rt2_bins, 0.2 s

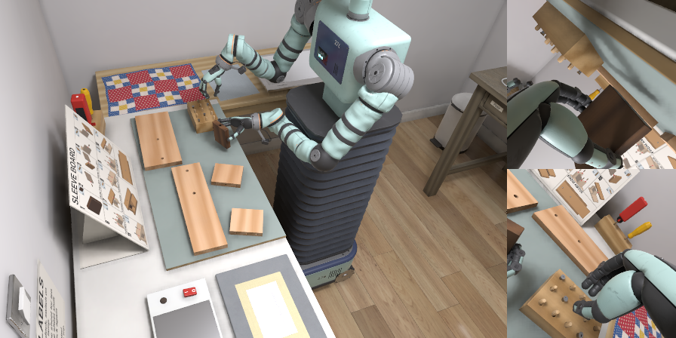R 406 -225 1016, 0 0 -100, 100 -1 0, 17, tips 13 25 105, 18 54 105, 3 54 105. L 410 -83 942, 92 37 -11, -37 93 1, 64, tips 13 2 105, 18 -75 106, 4 -76 105. Base. Camera 746 980 1867, -29 -65 -70, -93 36 5

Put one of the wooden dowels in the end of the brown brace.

0 127 128 124 128 128 128 200 128 128 128 128 128 128 128 128 128 127 128 126 132 113 130 98 128 128 128 128 128 128 128 128 128 128 128 128
